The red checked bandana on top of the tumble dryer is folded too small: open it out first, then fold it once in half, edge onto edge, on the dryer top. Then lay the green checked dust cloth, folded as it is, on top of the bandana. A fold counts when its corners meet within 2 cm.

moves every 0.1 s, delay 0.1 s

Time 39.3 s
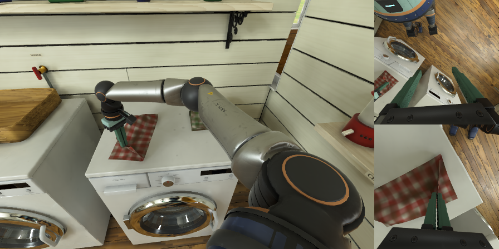C539 R441625363500600500443500418002e511556344 L415551249500600500437500423080e405513182

R501500501
hold
hold
hold
R499500500507500496500
R499501500514500491500
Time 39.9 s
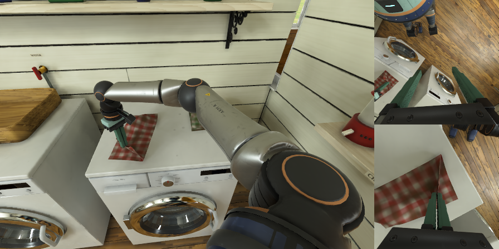C539 R441625364501600501443501418002e508556343 L415551249500600500437500423080e405514182

R499501499517500490500
R500501499517500490500e480493490
R500501499516500490500
R499501499515500490540
R498500499509500493540
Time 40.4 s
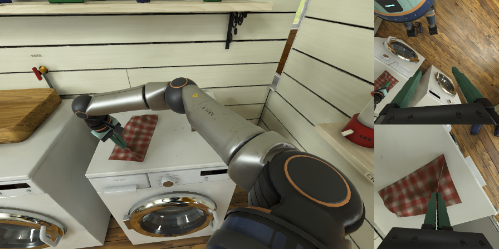C539 R441626363517594528446533423002e500554339 L415551249500600500437500423080e405514182

R498497498503500498540
R498495498501500500540
R497495497500500500540
R497496497500500500540
R497495497500500500534
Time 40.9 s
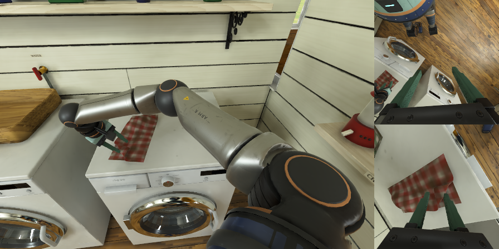C539 R439625362523590536448543426041e496554336 L415551249500600500437500423080e405514182

R494494495
R491492492
R491491491
R492492492
R495495496
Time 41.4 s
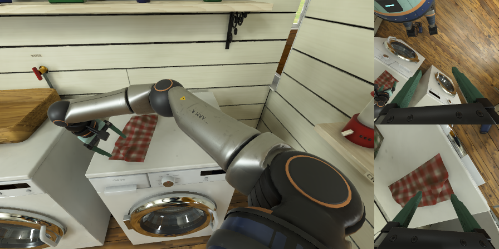C539 R436621359523590536448543426075e493553334 L415551249500600501437500423080e405514182

hold
hold
hold
R506501507493501505460
R512502514487503509460
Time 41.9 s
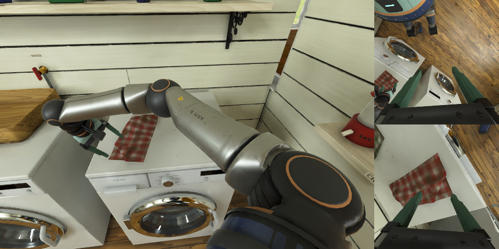C539 R435620358522591535448542425075e492552333 L415551249500600501437500423080e405514182

R515503518485503511460
R514504517485503511460e532503518
R514506517485503512460e532503516
R514509516485503512460
R512512515486503511465
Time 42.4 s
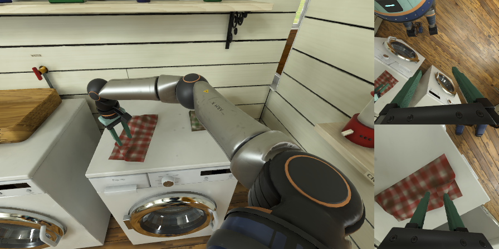C539 R442622367503600507438508422031e508553343 L415551249500600501437500423080e405513182

R510514513486503511500
R507518509485503511500
R504519505486503510500
R498513498492501506500
R492505491
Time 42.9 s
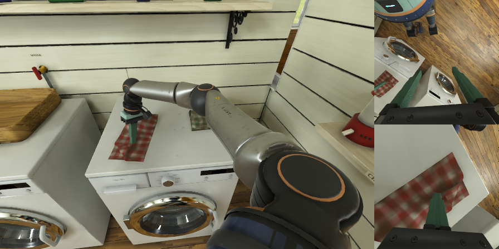C539 R447630372484597482435476428000e517562346 L415551249500600501437500423080e405513182

R489500488500500500500
R490500488
R490501489
R489500488
R487497486
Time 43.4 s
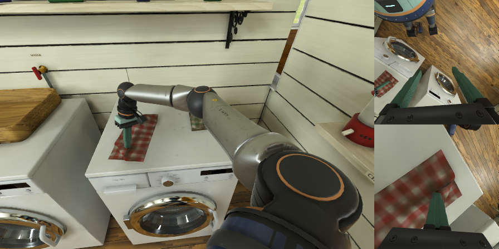C539 R441631366484597481436475428000e515563345 L415551249500600500437500423080e405513182

R485495484
R485492483
R485490483
R486489484e492492497
R486487485e493491496
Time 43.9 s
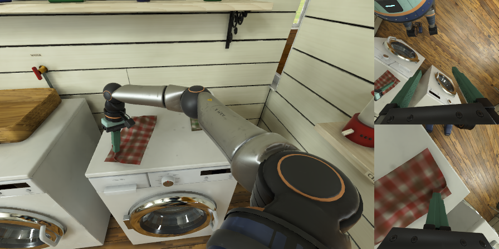C539 R433627357483597481436475428000e511562344 L415551249500600500437500423080e405514182

R487486485e491491497
R489487487
R493491492
hold
hold
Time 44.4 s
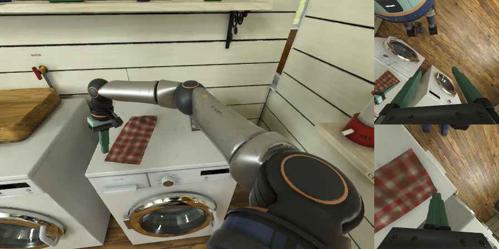C539 R428621351484597481436475428000e507558342 L415551249500600501437500423080e405514182

hold
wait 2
R508495519505507500540
R515490537510514500540
R519489546511517500540
R520491547512517500540
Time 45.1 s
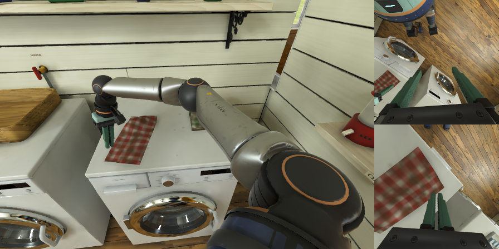C539 R431619359482598490429480433009e510556344 L415551249500600500437500423080e405514182

R520495548512517500540
R521497549512518500540e512493504
R519498547512518500540e509493502
R518500545512517499533
R516502542512517499500
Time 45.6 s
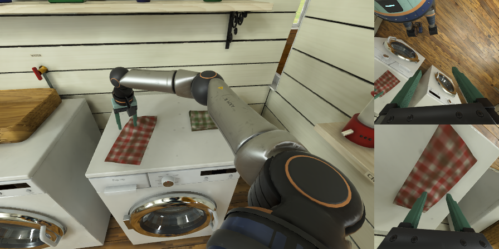C539 R442617385483597518410493457054e518553347 L415551249500600501437500423080e405514182

R513504539512517500500
R510506534513517500500
R506507528512516499500
R502505515507509499500
R500502505503503500500
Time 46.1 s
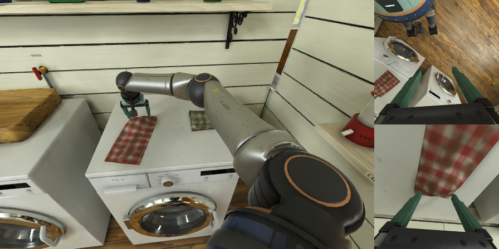C539 R448619406495590544401501488078e513555345 L415551249500600501437500423080e405514182

hold
hold
R499490489494502500492
R497481477489504500500
R495485468487505500500
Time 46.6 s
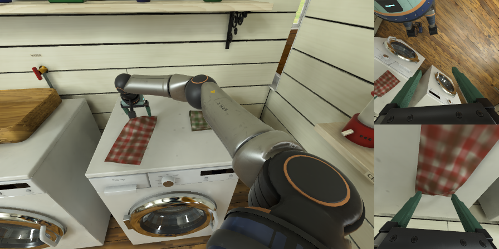C539 R448618404496590543400500490077e513554345 L415551249500600500437500423080e405514181

R495498463487506500500e497493498
R494508462487506500500
R495515465487505500500
R497521470487505500500
R498524477487505500500
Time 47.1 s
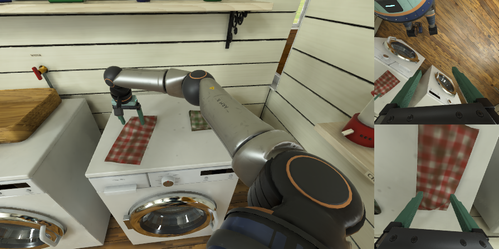C539 R446617386499598520400499501070e511552344 L415551249500600500437500423080e405514182

R499525484487505500500
R499523491488505500500
R500519496493503500500
R500514499
R500509500
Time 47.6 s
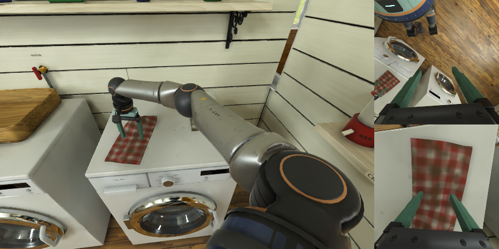C539 R445629378500600500400500510070e506560342 L415551249500600500437500423080e405514182

R501505501
R511502501500498500500
R522502501500497499500
R528502502500496499500
R530502502500495499497
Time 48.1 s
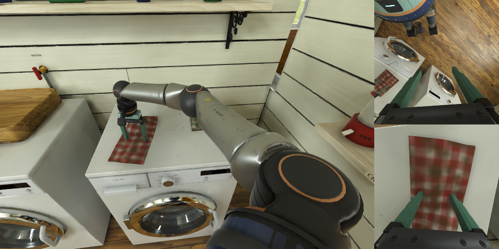C539 R449632378500600500400500507070e511561344 L415551249500600501437500423080e405514182

R530502501500495499509e531495509
R530502501500495499500
R528502502500495499500
R525502502500496499500
R521502501500496499500
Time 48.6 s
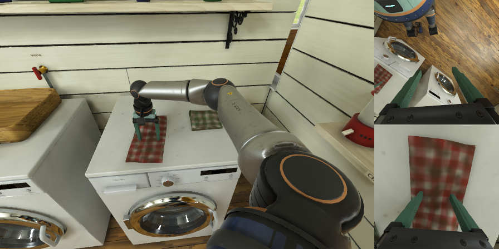C539 R464632379500600500400500498070e528559349 L415551249500600501437500423080e405514182

R517501501499495499500
R510494500
R504486501500500500508
R498473506501507501500
R496464514501515502500
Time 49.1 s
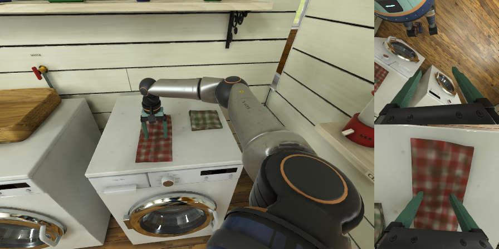C539 R471629379500600500400500493073e535558349 L415551249500600500437500423080e405514182

R493466525501522504500
R491475534501526505500
R490485539501528505500e474492497
R490493541502529505500
R491500538502529505500
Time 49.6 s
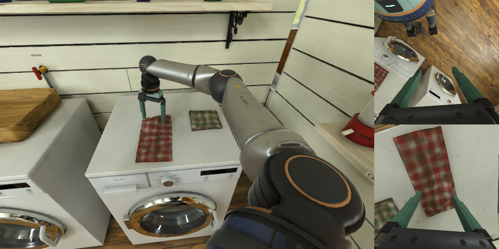C539 R467614394494600503406493533078e528553349 L415551249500600501437500423080e405514182

R494506531502527504500
R497505519502517503500
R499502507
R500500502501501500500
hold
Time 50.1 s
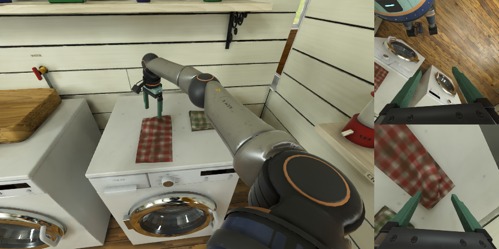C539 R464615407489599508425486565078e515555346 L415551249500600500437500423080e405514181

hold
R501507496500499499500
R503513492499499499500
R503517491499499499500
R502518492499499499500
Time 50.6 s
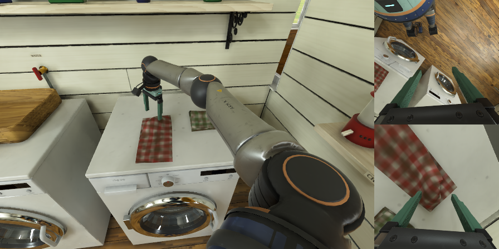C539 R464618405491599508424488564078e517556347 L415551249500600501437500423080e405514182

R501518495499499499500
R501518497498499499500
R500516498498499499500
R500512499499499499500
R500506499500499499500
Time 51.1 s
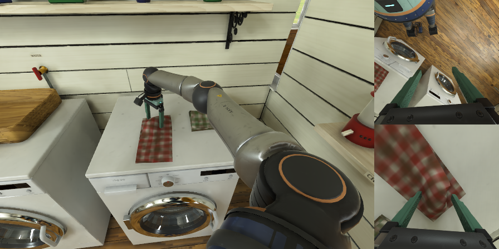C539 R465628402493600505423491563078e517560346 L415551249500600501437500423080e405514181

hold
R500501500
R500500500500500500489
R500500500
hold
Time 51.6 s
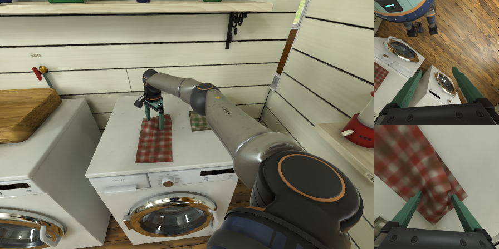C539 R465629402493600505422492562072e517561346 L415551249500600500437500423080e405514182

hold
R500500500500500500487
hold
hold
hold
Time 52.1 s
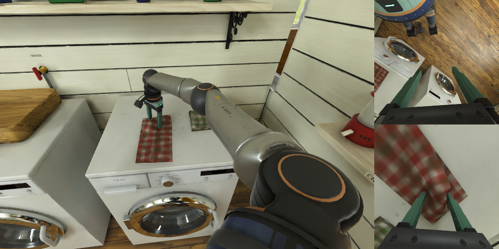C539 R465629402493600505422492562054e517561346 L415551249500600501437500423080e405514182

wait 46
R500500500500500500490
R500499500500500500490
R500499500500500500490
R500500501500500500494
hold
hold
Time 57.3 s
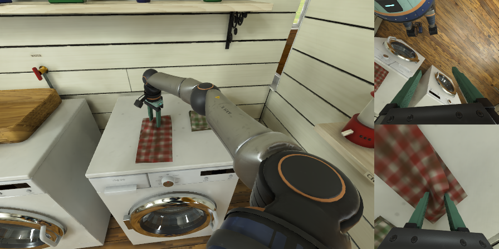C539 R465629402493600505422491562038e516561346 L415551249500600501437500423080e405514182

hold
R500500499500500500490
hold
R500499500500500500496
hold
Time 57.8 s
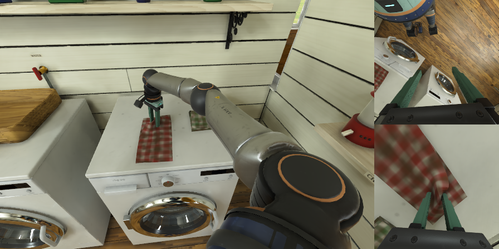C539 R465629402493600505422492562028e517561346 L415551249500600501437500423080e405514182

R500500500
hold
R500500500500500500490
R500500500500500500490
R500500500500500500491
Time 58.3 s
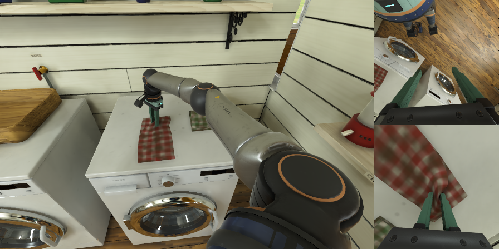C539 R465629402493600505422491562018e517561346 L415551249500600501437500423080e405514182

hold
hold
R500502500500500500495
R500503500500500500492
R501503500499500500492
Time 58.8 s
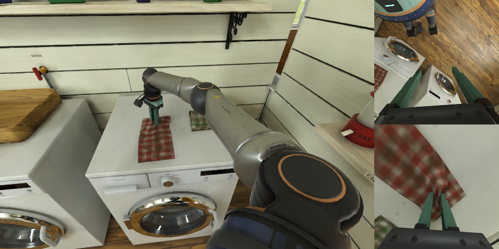C539 R465628402493600506422491562016e517561346 L415551249500600501437500423080e405514182

R500503500499500500492
R500503500500500499492
R500501500500500499493
R501494500500500500500
R501486500
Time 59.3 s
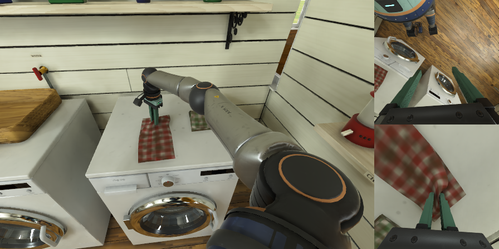C539 R465627402494600505422492562013e516560346 L415551249500600501437500423080e404514182

R501481501500500500494
R500481500
R499486500
hold
hold
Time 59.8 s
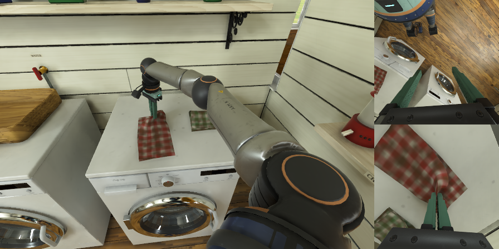C539 R465619402494600505422492563003e518556347 L415551249500600501437500423080e405514182

hold
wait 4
R503495499504499505500e527494507 Le500500501
R505490498507498509500
R508488496508498512500
R505487496509498512500
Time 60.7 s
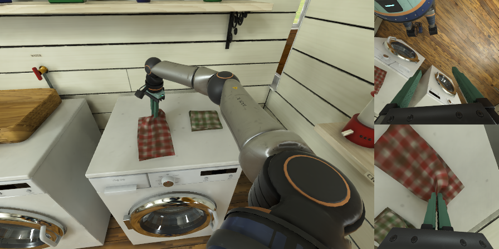C539 R466616402485598512422481560003e528554349 L415551249500600500437500423080e404514182

R504492498511498514500
R502497499512497517500
R501500500513497519500
R499500500513498519500
R499501499513498519500
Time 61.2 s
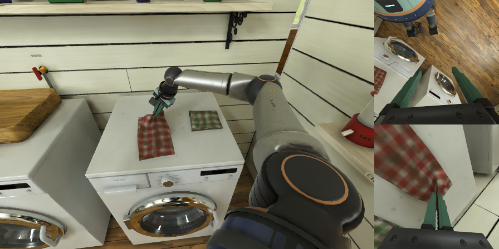C539 R468614401456584531431446549003e554556348 L415551249500600500437500423080e404514182

R500500500513497519500
R501500499509498513500
hold
hold
hold
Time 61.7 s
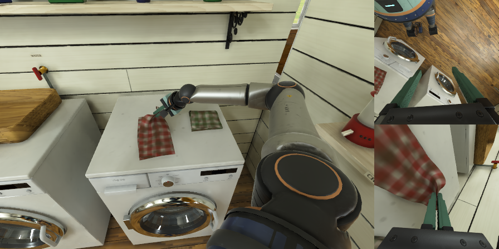C539 R468614401439567541444426537003e567559343 L415551249500600501437500423080e405514182

hold
hold
R498497502500500500511
R496495503500500500525
R495494503
R495494502500500500523
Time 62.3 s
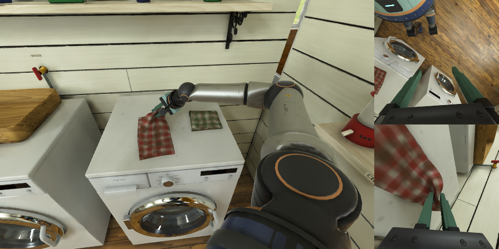C539 R467612402439567541444426537021e566559344 L415551249500600501437500423080e405514182

R496494503
R497495503
R498497502
hold
hold
